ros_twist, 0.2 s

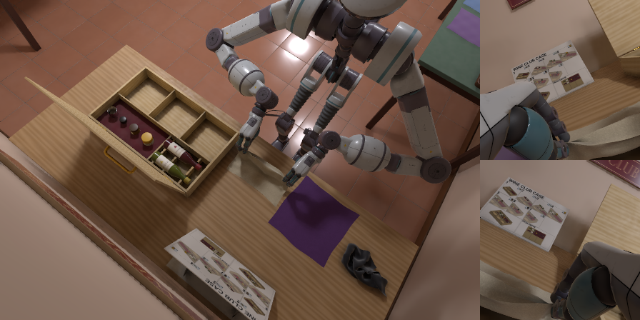R 578 -107 893, 41 10 -91, 91 -6 41, 0, tips 21 45 155, 30 63 155, 5 62 155. L 579 137 893, 41 -14 -90, -91 -5 -41, 0, tips 21 -46 153, 31 -63 155, 6 -64 154. Base. Camera 1156 166 2197, -36 -18 -91, -59 80 8

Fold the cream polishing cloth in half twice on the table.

right_twist: {linear: {x: -0.067, y: -0.002, z: -0.045}, angular: {x: -0.01, y: -0.14, z: 0.01}}
right_gripper: {position: 0.000}
right_thumb: {thumb_x: 0.000, thumb_y: 0.000, thumb_z: 0.000}
right_index: {index_x: 0.000, index_y: 0.000, index_z: 0.000}
right_middle: {middle_x: 0.000, middle_y: 0.000, middle_z: 0.000}
left_twist: {linear: {x: -0.068, y: 0.000, z: -0.040}, angular: {x: 0.00, y: -0.14, z: 0.02}}
left_gripper: {position: 0.000}
left_thumb: {thumb_x: 0.000, thumb_y: 0.000, thumb_z: 0.000}
left_index: {index_x: 0.000, index_y: 0.000, index_z: 0.000}
left_middle: {middle_x: 0.000, middle_y: 0.000, middle_z: 0.000}
cmd_vel: {linear: {x: 0.000, y: 0.000}, angular: {z: 0.00}}
